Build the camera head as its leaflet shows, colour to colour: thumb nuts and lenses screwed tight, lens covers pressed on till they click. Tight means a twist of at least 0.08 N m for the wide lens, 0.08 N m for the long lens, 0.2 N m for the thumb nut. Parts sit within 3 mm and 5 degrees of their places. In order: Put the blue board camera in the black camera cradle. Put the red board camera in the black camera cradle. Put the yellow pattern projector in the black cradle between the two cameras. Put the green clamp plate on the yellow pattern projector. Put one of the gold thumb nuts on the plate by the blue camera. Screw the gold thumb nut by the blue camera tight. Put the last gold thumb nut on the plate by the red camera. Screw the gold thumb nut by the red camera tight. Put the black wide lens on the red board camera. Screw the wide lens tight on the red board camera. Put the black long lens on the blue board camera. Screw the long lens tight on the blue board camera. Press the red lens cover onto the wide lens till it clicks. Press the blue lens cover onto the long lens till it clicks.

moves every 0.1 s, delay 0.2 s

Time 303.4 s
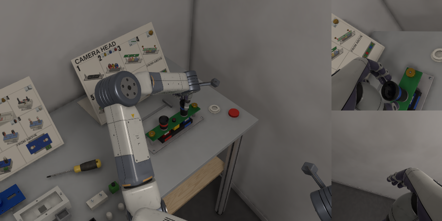C546 R613707350500600500596500529096t515488623i521606624m504606625r487607622l472604602e601676262 L524743498500600500534500406043t516482625i524424626m507424625r490459566l479460559e479659424

L500500500500441500500
L500501500499441500500e548524516
L500500500499441499500
L500500500500440499500
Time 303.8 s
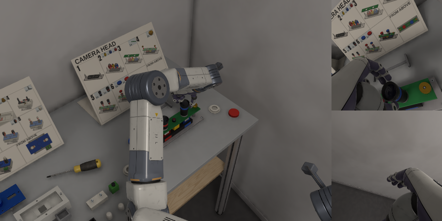C546 R613707350500600500596500529096t515488623i521606624m504606625r487607622l472604602e601676262 L524743498500600500591501459043t516482625i524424626m507424625r490459566l478461560e499665430

L499500500500443500500
L499501500499462500500
L500500500499484499500
hold
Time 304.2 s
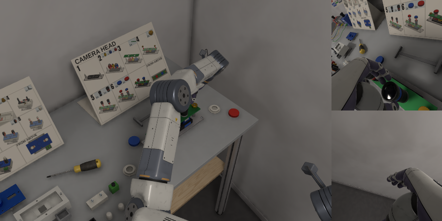C546 R613707350500600500596500530096t515488623i521606624m504606625r487607622l472604602e601676261 L524743498499600500593500537043t516482625i524424626m507424625r490459566l478461560e511680436

hold
hold
hold
hold
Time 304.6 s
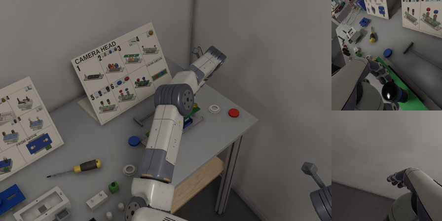C546 R613707350500600500596500530096t515488623i521606624m504606625r487607622l472604602e601676261 L524743498500600500590500543043t516482625i524424626m507424625r490459566l478461560e511681436

L500501500
L500501500
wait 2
L500500500500501500500t499495500i500505500m500505500
L500499500500502501500
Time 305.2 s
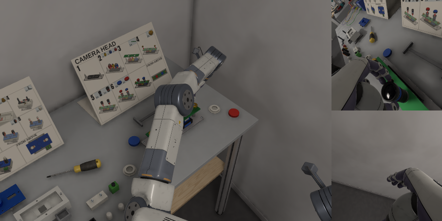C546 R613707350500600500596500530096t515488623i521606624m504606625r487607622l472604602e601676261 L524743498500600500591500542043t516482625i524424626m507424625r490459566l478461560e511681436

L500499500500503501500t500495500i500506500m500505500
L500500500500505500500t500500499i500506500m500505500
L500500500500508500500t500498500i500501500m500501500
L500500500501512500500t500491499i500503499m500503499r500500499l500500499
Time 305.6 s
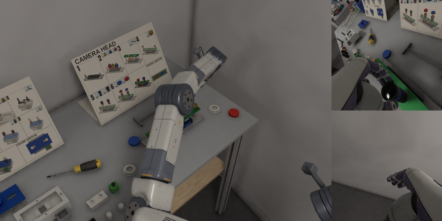C546 R613707350500600500596500530096t515488623i521606624m504606625r487607622l472604602e601676261 L524743498500600499592500539035t515479625i524429626m507429626r490459566l478461560e511680436

L500500500501519500500t501483497i499506498m499505498r500500497l501500497e493481492
L500500500500527500500t501480495i499509498m499508497
L499499500500539500500r500500497l501499497
L499499500500549500500t501481495i499510498m500509497r500500497l501499497
